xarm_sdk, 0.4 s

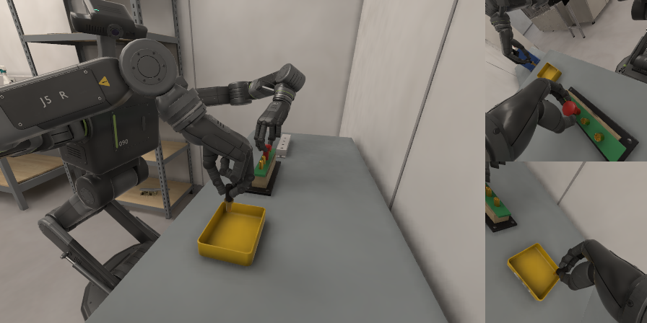R 572 -232 143, 0 -1 -100, 90 43 -1, 4, tips 14 36 124, 24 55 124, 6 55 125, -10 43 56, -22 42 51. L 550 104 110, 1 -1 -100, 26 97 -1, 30, tips 17 -24 124, 24 -69 125, 6 -68 125, -10 -43 56, -22 -42 51. Base. Camera 725 -554 351, -33 85 -40, 93 36 0
right.set_servo_cartesian([572.3, -231.5, 143.2, -179.6, 0.1, 115.6])
right.set_gripper_position(35)
right.move_thumb(14.2, 36.0, 123.7)
right.move_index(23.8, 55.2, 124.4)
right.move_middle(5.6, 54.8, 125.3)
right.move_ring(-9.9, 43.2, 55.7)
right.move_little(-21.9, 42.2, 51.1)
left.set_servo_cartesian([550.3, 103.7, 110.2, -179.5, 0.6, 164.9])
left.set_gripper_position(262)
left.move_thumb(16.7, -24.3, 124.3)
left.move_index(24.0, -69.3, 125.2)
left.move_middle(6.1, -68.4, 125.1)
left.move_ring(-9.7, -43.2, 55.6)
left.move_little(-22.0, -41.7, 51.0)
base.move(0.0, 0.0, 0.0)

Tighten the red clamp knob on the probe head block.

right.set_servo_cartesian([572.1, -231.2, 143.6, -179.7, 0.1, 115.6])
right.set_gripper_position(0)
right.move_thumb(14.8, 45.9, 120.7)
right.move_index(22.7, 50.7, 122.7)
right.move_middle(5.5, 49.4, 123.5)
right.move_ring(-10.0, 43.5, 55.6)
right.move_little(-21.3, 41.5, 51.7)
left.set_servo_cartesian([549.3, 103.4, 110.1, -179.9, 0.0, 164.8])
left.set_gripper_position(359)
left.move_thumb(15.1, -17.6, 124.4)
left.move_index(23.9, -75.5, 125.3)
left.move_middle(6.2, -74.5, 125.2)
left.move_ring(-9.8, -42.8, 56.5)
left.move_little(-21.9, -41.7, 52.5)
base.move(0.0, 0.1, 0.0)
